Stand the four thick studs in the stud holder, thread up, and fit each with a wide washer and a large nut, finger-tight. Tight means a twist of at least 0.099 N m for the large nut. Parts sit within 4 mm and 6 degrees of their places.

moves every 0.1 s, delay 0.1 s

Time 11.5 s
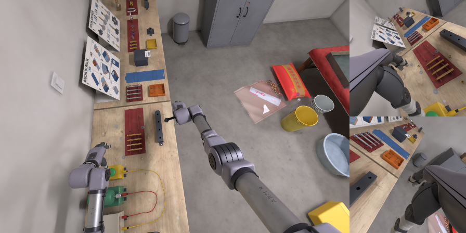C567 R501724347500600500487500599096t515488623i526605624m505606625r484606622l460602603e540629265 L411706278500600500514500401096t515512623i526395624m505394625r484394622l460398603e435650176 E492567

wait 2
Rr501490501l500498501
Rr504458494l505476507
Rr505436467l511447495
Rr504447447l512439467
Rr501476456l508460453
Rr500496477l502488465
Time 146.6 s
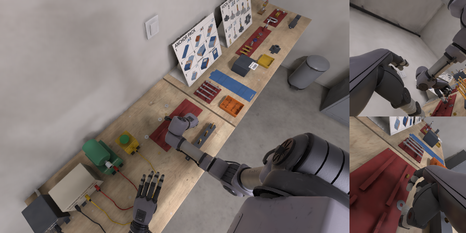C563 R516713346500600500564500577019t515523608i523570610m505544574r489540566l473537559e554657266 L482671263528542586487591460096t515512623i526395624m505394625r484394622l460398603e522649165 E448563

hold
hold
hold
hold
R502506500
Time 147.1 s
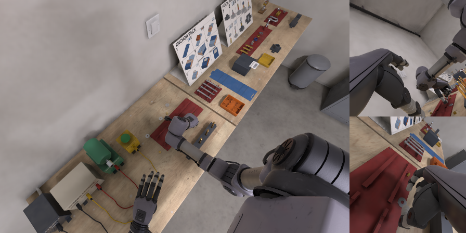C563 R514708344500600500565500576019t515523608i523570610m505544574r489540566l473537559e552652264 L480666261529543586486591460096t515512623i526395624m505394625r484394622l460398603e519644163 E448563

R505512500
R504513500
R501510500
R499506501
R500504500
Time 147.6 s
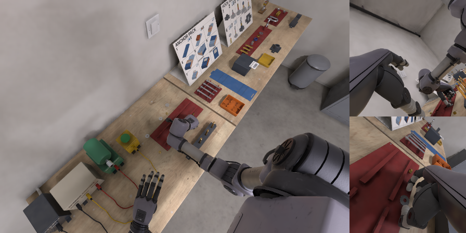C563 R515713344500600500565500576019t515523608i523570610m505544574r489540566l473537559e553652264 L480666261529542586487591460096t515512623i526395624m505394625r484394622l460398603e519644163 E448563

R500502500
hold
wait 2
Rt500502500i500498500
Rt500505500i499495500
R500501500
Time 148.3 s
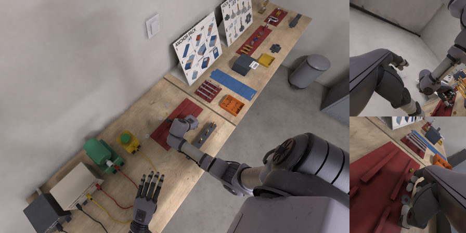C563 R515714344500600500565500576018t515523608i523569609m505544574r489540566l473537559e552652264 L480666261529542586487591460096t515512623i526395624m505394625r484394622l460398603e519644163 E448563

Ri499495500
Ri499495500
Ri499495500
Rt500502500i499495500
Rt500503500i499495500
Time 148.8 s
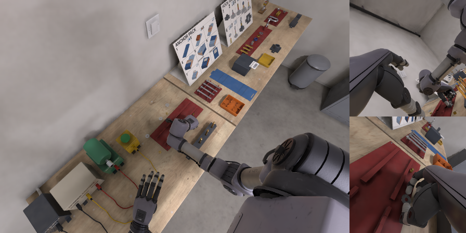C563 R515714344500600500565500576010t515528608i522561609m505544574r489540566l473537559e552652264 L480666261529542586487591460096t515512623i526395624m505394625r484394622l460398603e519644163 E448563

Rt500499500i500499500
Rt501502499i500498498m500500499r500500499
Rt501504498i500496497m500500497r500500497l500500498
hold
Rt500505499m500500497r500500497l500500497
R500500500m500500497r500500497
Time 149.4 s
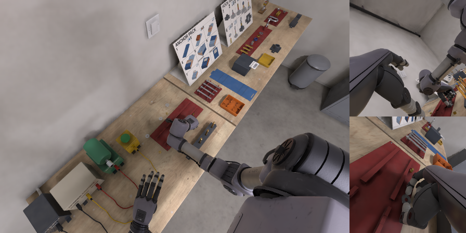C563 R515714344500600500565500576009t516528608i522560609m505544572r489540564l473537558e552652264 L480666261529542586487591460096t515512623i526395624m505394625r484394622l460398603e519644163 E448563

R500496500m500500497l500500498
R501493499m500500497r500500497l500500498
R500491500
R500491500m500500497r500501498l500501498
hold
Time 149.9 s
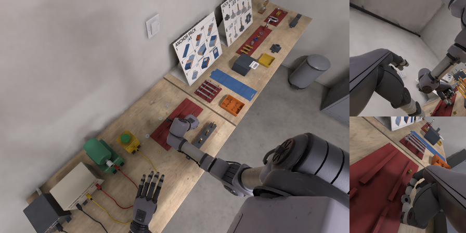C563 R516711344500600500565500576009t515528609i522560609m505544567r489540559l473537555e553652264 L480666261529542586487591460096t515512623i526395624m505394625r484394622l460398603e519644163 E448563

R500499500
Rm500501499r500501499l500501499
hold
R500499500
R500495500500497500500
R500490500500493500500
